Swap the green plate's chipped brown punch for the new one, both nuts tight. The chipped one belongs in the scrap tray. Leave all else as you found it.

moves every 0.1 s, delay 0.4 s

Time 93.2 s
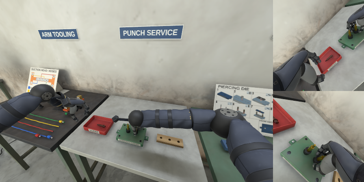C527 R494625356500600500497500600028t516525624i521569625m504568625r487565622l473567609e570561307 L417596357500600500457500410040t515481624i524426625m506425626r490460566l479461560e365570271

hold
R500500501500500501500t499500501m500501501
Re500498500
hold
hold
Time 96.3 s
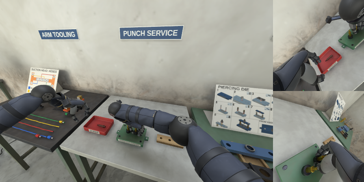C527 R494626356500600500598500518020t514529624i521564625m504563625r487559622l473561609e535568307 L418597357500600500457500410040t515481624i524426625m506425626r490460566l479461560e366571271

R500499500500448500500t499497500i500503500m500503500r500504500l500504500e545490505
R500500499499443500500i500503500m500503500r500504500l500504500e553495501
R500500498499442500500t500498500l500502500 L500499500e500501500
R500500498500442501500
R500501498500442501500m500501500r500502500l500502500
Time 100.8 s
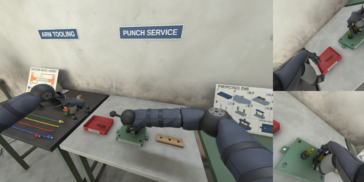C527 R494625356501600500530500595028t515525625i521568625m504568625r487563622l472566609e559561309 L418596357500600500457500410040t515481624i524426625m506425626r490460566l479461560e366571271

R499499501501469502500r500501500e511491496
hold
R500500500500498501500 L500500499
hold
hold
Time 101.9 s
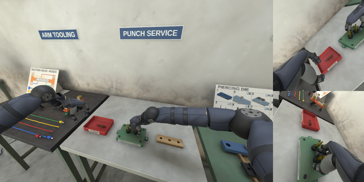C527 R494626356500600500435500576028t515526625i521568625m504568625r487568622l472570609e580558304 L417597357500600500457500410040t515481624i524426625m506425626r490460566l479461560e365571270

R500501500500525499500t501513497i500496499m500498499e493511503
R499500500500542499500t502517495i499493498m500496498
R499500501501552500500t502515496
R499500501501556500500t503515496i499492498m500495499r500499500
R499499502500557499500
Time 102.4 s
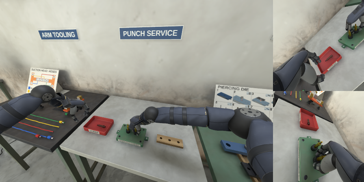C527 R494626356500600499439500579023t515527625i521565625m504564626r487561622l472563609e579558304 L417597357500600500457500410040t515481624i524426625m506425626r490460566l479461560e365571270

R499500502500557499500
R500500502500558499500t504515495e445506503
R501499502500557499500
R501499502500553499500
R501499501500546499500
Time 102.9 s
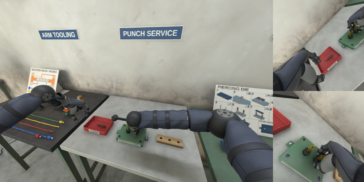C527 R494626356499600499530501595020t514529624i521565625m504563625r487560622l472562609e563562308 L417597357500600500457500410040t515481624i524426625m506425626r490460566l479461560e365571271

R501499501500528499500 L501500501
R501499501500511499500
hold
hold
R501499501500498500500t503511497i500495498m501497498
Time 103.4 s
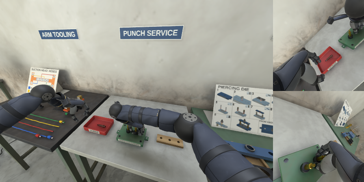C527 R494626356499600500596501527020t514529624i521565625m503563626r487559622l472562609e537566308 L417597357500600500457500410040t515481624i524426625m506425626r490460566l479461560e366571271

R501499501500493500500t501504499i500498499m500499499
R501499501500477501500t500499500i500501500m500501500r500501500l500501500
R501499501500459501500t499498500i500502500m500502500r500503500l500503500e539492506
R501500500500448500500t499497500i500504500m500503500r500504500l500504500
R500500499500443500500i500502500m500503500e553496501 L501499499
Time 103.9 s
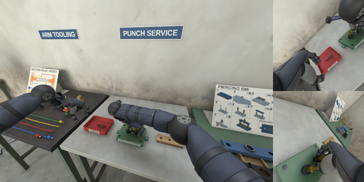C527 R494626356500600499598500519020t514530624i521565625m503563626r487559622l472562609e534567307 L418597357500600500457500410040t515481624i524426625m506425626r490460566l479461560e366571271

R500500499499442501500r500502500
R500500499499442501500
R500501498500442501500m500502500r500504500l500504500
R500500498500443501500t501500500m500501500r500505500l500505500
R501500499500447501500r500505500
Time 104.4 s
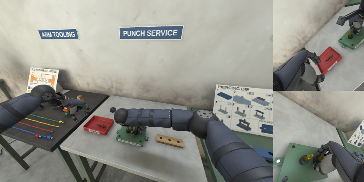C527 R494626357501600500559500581027t514526624i521569625m503567625r487563622l472565609e554564309 L418597357500600500457500410040t515481624i524426625m506425626r490460566l479461560e366571271

R501499500500453501500e523493492 Le500500501
R500499501500470501500e510490496
Rm501500500
R500499501500498501500
hold
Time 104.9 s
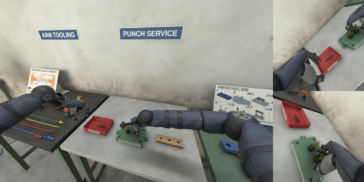C527 R493627356501600500458501591028t514526624i521568625m503569626r487568622l472570609e578562305 L417598357500600500457500410040t515481624i524426625m506425626r490460566l479461560e365571270

hold
R500501500t500503500i500498500m500496500r500496500l500496500
R500501500499501500500t500505500i500496500m500494500r500494500l500495500
Rl501495500
R500499500500502500500t500499500i500496500m500494500r500494500l501495500
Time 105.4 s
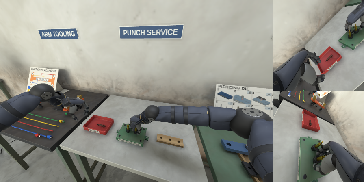C527 R494625356500600500435500576028t515525624i521568625m504569626r487569622l472570609e581557304 L418596357500600500457500410040t515481624i524426625m506425626r490460566l479461560e366570271

R500500500500504500500t501503499i500499500m500499499
R500500500500509500500t501509497i500497499m500498498
R500500499500525499500t502516496i500495498m500497498e493510503
R499500500500541499500
R499500501500552500500i499493498m500496499l500499500
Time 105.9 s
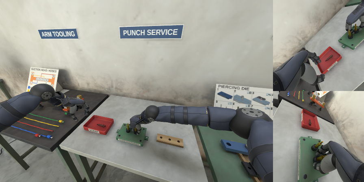C527 R494625356500600499436500577023t514528625i521566625m504565626r487564622l472565609e580557304 L417596357500600500457500410040t515481624i524426625m506425626r490460566l479461560e365570271

R499499502501556500500m500495498
R499499502501558499500
R500499502500558499500
R501499502500558499500e446513503
R502499502500557498500
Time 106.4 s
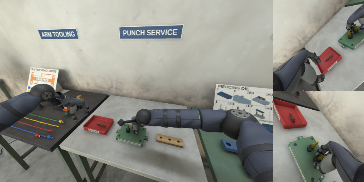C527 R493625356499600499487501599020t514530624i521565625m504564625r487560622l473562609e572560306 L417596357500600500457500410040t515481624i524426625m506425626r490460566l479461560e365570271

R502499501500553498500
R502499500500546499500
R502499500500528499500
R501499500500510499500
L502499500
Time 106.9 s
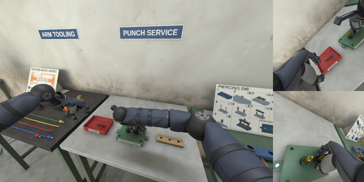C527 R494625357499600499581501558020t514529624i521564625m504564625r487560622l473562609e546566309 L418596357500600500457500410040t515481624i524426625m506425626r490460566l479461560e366570271

hold
Rt502510497i500496499m500497499
R501499500500499500500t501503500i500499500m500499500
R501499500500494500500t500499500i500501500m500501500r500501500l500501500
R501499500500476501500t500498500i500502500m500502500r500503500l500503500
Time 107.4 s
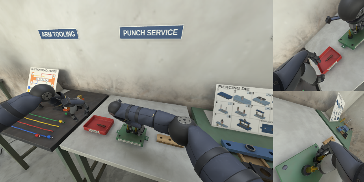C527 R494625356500600499598500518020t514529624i521564625m504564625r487560622l473562609e534568307 L418596357500600500457500410040t515481624i524426625m506425626r490460566l479461560e366570271

R501500500500458501500t500498500i500503500m500503500
R500500499500448500500r500503500l500503500 L500500499
R499500499500444500500i499500500e551494501
R499500499500442501500i500499500
R500501499499442501500e554497494
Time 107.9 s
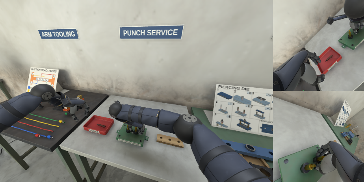C527 R494625357500600500591500542024t514527624i521566625m504565625r487562622l473563609e539567308 L418596357500600500457500410040t515481624i524426625m506425626r490460566l479461560e366570271

R500500498499442500500m500501500r500502500l500502500
R500500498500443501500
R500499499500447502500i500501500r500505500l500505500
R500499499500452502500e523491492 Le500500499
R500499500500470501500t500499500
